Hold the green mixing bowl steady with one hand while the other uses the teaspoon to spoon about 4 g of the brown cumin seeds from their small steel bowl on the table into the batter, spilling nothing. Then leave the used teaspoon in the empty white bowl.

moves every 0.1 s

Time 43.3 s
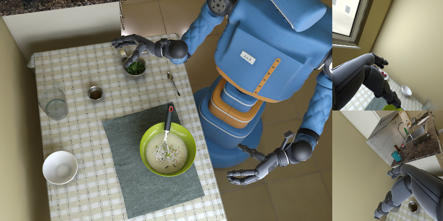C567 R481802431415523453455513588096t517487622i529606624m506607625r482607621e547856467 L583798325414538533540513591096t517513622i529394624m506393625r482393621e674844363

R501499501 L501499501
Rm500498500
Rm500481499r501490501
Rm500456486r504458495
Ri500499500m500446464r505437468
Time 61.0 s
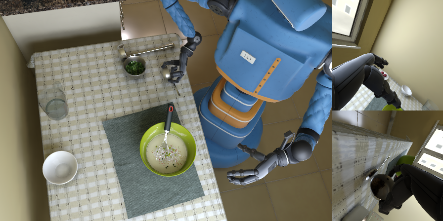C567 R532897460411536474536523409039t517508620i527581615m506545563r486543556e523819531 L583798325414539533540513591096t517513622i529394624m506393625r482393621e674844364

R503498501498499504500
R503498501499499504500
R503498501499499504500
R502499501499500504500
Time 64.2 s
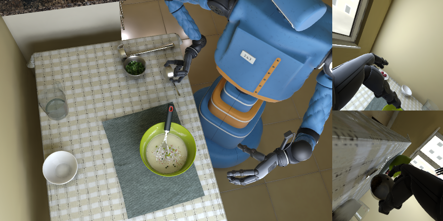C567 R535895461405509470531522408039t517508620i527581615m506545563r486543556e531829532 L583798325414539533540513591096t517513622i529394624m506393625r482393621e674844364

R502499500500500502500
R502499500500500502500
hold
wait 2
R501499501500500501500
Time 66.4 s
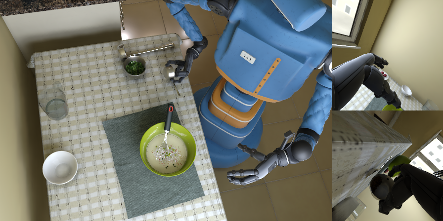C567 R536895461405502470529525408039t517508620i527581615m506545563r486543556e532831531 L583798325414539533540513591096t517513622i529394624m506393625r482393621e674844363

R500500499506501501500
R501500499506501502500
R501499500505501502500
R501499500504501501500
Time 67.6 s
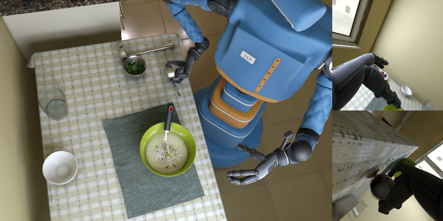C567 R536896460404502473526535410039t517507620i527581615m506545563r486543556e533832531 L583798325414539533540513591096t517513622i529394624m506393625r482393621e674844363

hold
hold
hold
hold
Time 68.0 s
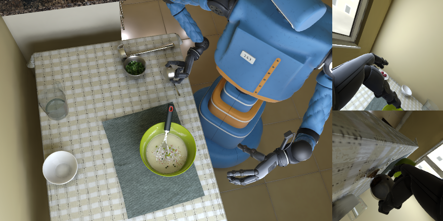C567 R536896460404502473526535410039t517507620i527581615m506545563r486543556e533832531 L583798325414539533540513591096t517513622i529394624m506393625r482393621e674844363

hold
hold
R501498500501500499500
R500497500501500498500
R500497500501500497500
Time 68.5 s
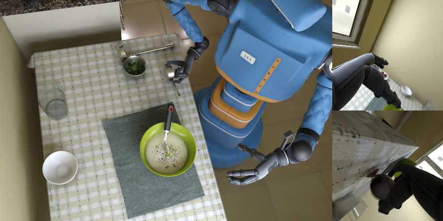C567 R536895460404504473527536411039t517507620i527581615m506545563r486543556e532831531 L583798325414539533540513591096t517513622i529394624m506393625r482393621e674844363

R500496500501500496500
R498495500501500494500
R497494500501500492500
R496494499502500489500
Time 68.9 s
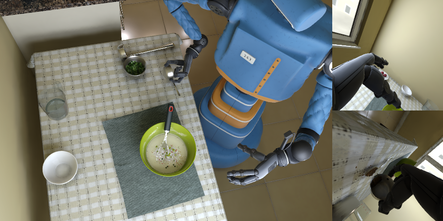C567 R535894460405516473531535411039t517507620i527581615m506545563r486543556e529827532 L583798325414539533540513591096t517513622i529394624m506393625r482393621e674844363

R495494499502500487500
R494493499501500486500
R493493499501501485500
R493493499501501483500
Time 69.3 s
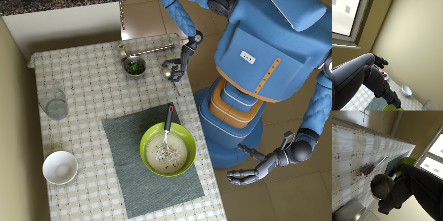C567 R532893459411537475537530412039t517507620i527581615m506545563r486543556e522817531 L583798325414539533540513591096t517513622i529394624m506393625r482393621e674844363

R494493498501501482500
R494493498500502482500
R493493499500502482500
R490492498500502483500
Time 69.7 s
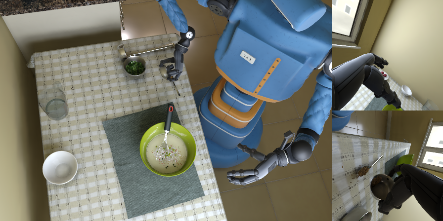C567 R529891458424561478542520411039t517507620i527581615m506545563r486543556e516803530 L583798325414539533540513591096t517513622i529394624m506393625r482393621e674844363

R486492497499502483500
R478489495498503484500
R470487493497504486500
R461486489496505488500
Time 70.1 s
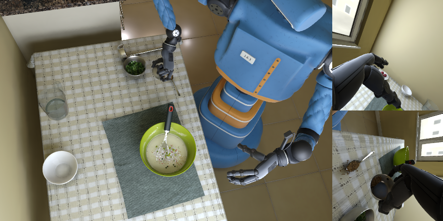C567 R518887455439576480541508409039t517507620i527581615m506545563r486543556e512788527 L583798325414539533540513591096t517513622i529394624m506393625r482393621e674844363

R455485488495506489500
R452485487495507489500
R450486487495508489500
R450487487495510489500
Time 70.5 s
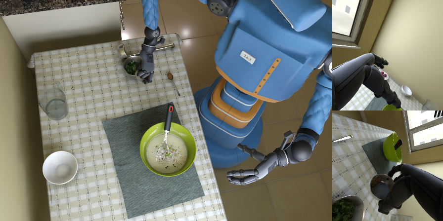C567 R497882448450585480530496405039t517507620i527581615m506545563r486543556e511780527 L583798325414539533540513591096t517513622i529394624m506393625r482393621e674844363

R452489487495511488500
R455492487496512488500
R457494489496513488500
R465496491497512489500
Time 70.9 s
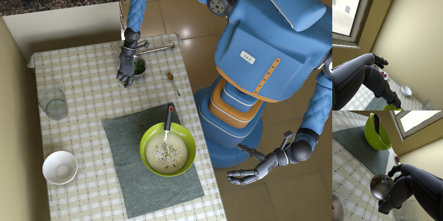C567 R477880442464592484510487401039t517507620i527581615m506545563r486543556e511785526 L583798325414539533540513591096t517513622i529394624m506393625r482393621e674844363

R472497493497511491500
R474499495498512492500
R473501495498514492500e499524494
R473502495498515491500e499527493
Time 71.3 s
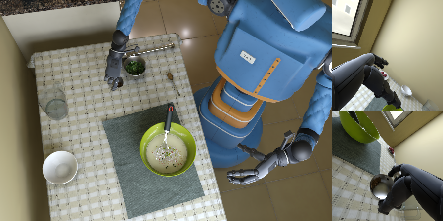C567 R466880439474596487490484402039t517507620i527581615m506545563r486543556e510793524 L583798325414539533540513591096t517513622i529394624m506393625r482393621e674844363

R475504498498516490500e500527493
R477504497498517491500
R480505497498517492500
R482506498498516492500
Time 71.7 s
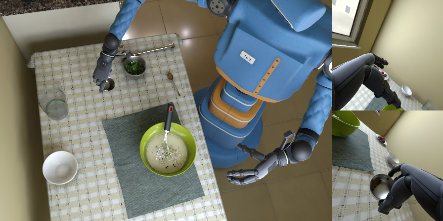C567 R457883437484598490466485407039t517507620i527581615m506545563r486543556e510803521 L583798325414539533540513591096t517513622i529394624m506393625r482393621e674844363

R484507499498516493500
R486507500497517493500
R488508500497517493500
R490509501498517494500t500511499
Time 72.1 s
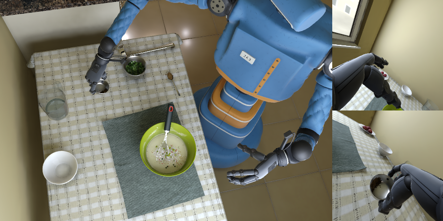C567 R449888437495599489440488421039t517507620i527581615m506545563r486543556e510810516 L583798325414539533540513591096t517513622i529394624m506393625r482393621e674844363

R491509502498517494500
R492509502497518494500
R494509502497518494500
R495510503498517494500
